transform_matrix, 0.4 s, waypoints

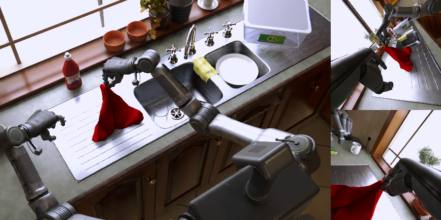R 850 71 347, 19 25 -95, 73 60 31, 0, tips 17 46 148, 20 62 150, 8 53 75, -12 52 66, -26 50 60. L 754 351 335, 14 -31 -94, -40 85 -34, 28, tips 18 -24 148, 18 -88 149, 7 -51 88, -12 -48 78, -25 -46 71. Camera -178 517 1675, 47 -35 -81, -56 -83 4
right matrix: -0.651 0.734 0.193 0.850 0.756 0.605 0.252 0.071 0.068 0.310 -0.948 0.347; gripper: 0.000; thumb: 0.017 0.046 0.148; index: 0.020 0.062 0.150; middle: 0.008 0.053 0.075; ring: -0.012 0.052 0.066; little: -0.026 0.050 0.060
left matrix: -0.908 -0.396 0.139 0.754 -0.419 0.852 -0.314 0.351 0.005 -0.344 -0.939 0.335; gripper: 0.028; thumb: 0.018 -0.024 0.148; index: 0.018 -0.088 0.149; middle: 0.007 -0.051 0.088; ring: -0.012 -0.048 0.078; little: -0.025 -0.046 0.071

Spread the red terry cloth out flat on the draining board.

right matrix: -0.802 0.552 0.229 0.827 0.593 0.693 0.410 0.070 0.067 0.464 -0.883 0.442; thumb: 0.023 0.086 0.129; index: 0.028 0.022 0.127; ring: -0.012 0.051 0.067
left index: 0.017 -0.088 0.149; middle: 0.007 -0.052 0.089; ring: -0.012 -0.048 0.079
